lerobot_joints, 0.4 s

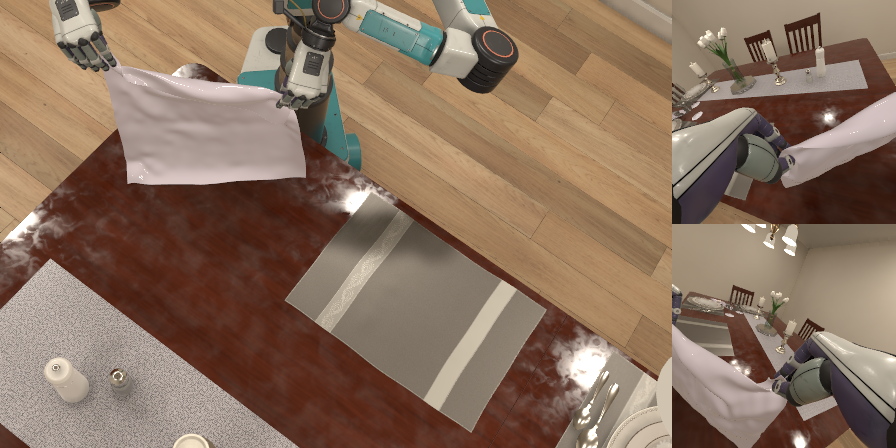R joints -12 56 79 120 101 -96 8, 308 -461 339, 30 35 -89, 94 5 33, 0, tips 16 42 123, 21 53 120, 4 50 124, -13 47 120, -28 50 106. L joints 99 12 -73 125 65 -95 106, 373 -141 270, -11 -29 -95, -98 17 6, 0, tips 16 -45 122, 20 -61 122, 4 -53 124, -12 -51 120, -28 -53 107. Torso joints 320. Camera 1191 -333 1557, -38 18 -91, 17 98 12
{"right_j1.pos": -11.5, "right_j2.pos": 55.6, "right_j3.pos": 79.1, "right_j4.pos": 120.3, "right_j5.pos": 101.4, "right_j6.pos": -96.0, "right_j7.pos": 8.3, "right_grip.pos": 0, "right_thumb_x.pos": 15.6, "right_thumb_y.pos": 42.1, "right_thumb_z.pos": 123.4, "right_index_x.pos": 20.8, "right_index_y.pos": 52.7, "right_index_z.pos": 120.4, "right_middle_x.pos": 3.8, "right_middle_y.pos": 50.3, "right_middle_z.pos": 124.4, "right_ring_x.pos": -12.7, "right_ring_y.pos": 47.4, "right_ring_z.pos": 119.8, "right_little_x.pos": -28.1, "right_little_y.pos": 50.0, "right_little_z.pos": 105.8, "left_j1.pos": 98.9, "left_j2.pos": 12.1, "left_j3.pos": -73.3, "left_j4.pos": 125.0, "left_j5.pos": 65.5, "left_j6.pos": -94.6, "left_j7.pos": 105.7, "left_grip.pos": 0, "left_thumb_x.pos": 16.1, "left_thumb_y.pos": -44.6, "left_thumb_z.pos": 121.6, "left_index_x.pos": 20.5, "left_index_y.pos": -61.5, "left_index_z.pos": 122.4, "left_middle_x.pos": 4.2, "left_middle_y.pos": -52.8, "left_middle_z.pos": 124.2, "left_ring_x.pos": -12.3, "left_ring_y.pos": -51.4, "left_ring_z.pos": 119.8, "left_little_x.pos": -27.6, "left_little_y.pos": -53.1, "left_little_z.pos": 106.8, "t1.pos": 320.1}

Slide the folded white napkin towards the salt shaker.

{"right_j1.pos": -8.2, "right_j2.pos": 57.3, "right_j3.pos": 83.7, "right_j4.pos": 117.1, "right_j5.pos": 109.3, "right_j6.pos": -98.3, "right_j7.pos": 8.9, "right_grip.pos": 0, "right_thumb_x.pos": 16.5, "right_thumb_y.pos": 56.6, "right_thumb_z.pos": 117.6, "right_index_x.pos": 20.7, "right_index_y.pos": 47.8, "right_index_z.pos": 118.5, "right_middle_x.pos": 4.5, "right_middle_y.pos": 44.1, "right_middle_z.pos": 121.4, "right_ring_x.pos": -12.6, "right_ring_y.pos": 47.8, "right_ring_z.pos": 119.8, "right_little_x.pos": -28.0, "right_little_y.pos": 50.1, "right_little_z.pos": 105.8, "left_j1.pos": 104.3, "left_j2.pos": 12.5, "left_j3.pos": -69.4, "left_j4.pos": 126.2, "left_j5.pos": 75.4, "left_j6.pos": -94.5, "left_j7.pos": 109.9, "left_grip.pos": 0, "left_thumb_x.pos": 16.2, "left_thumb_y.pos": -54.7, "left_thumb_z.pos": 117.2, "left_index_x.pos": 21.1, "left_index_y.pos": -57.8, "left_index_z.pos": 121.6, "left_middle_x.pos": 4.6, "left_middle_y.pos": -47.0, "left_middle_z.pos": 121.6, "left_ring_x.pos": -12.3, "left_ring_y.pos": -50.9, "left_ring_z.pos": 119.7, "left_little_x.pos": -27.6, "left_little_y.pos": -53.2, "left_little_z.pos": 107.2, "t1.pos": 320.1}
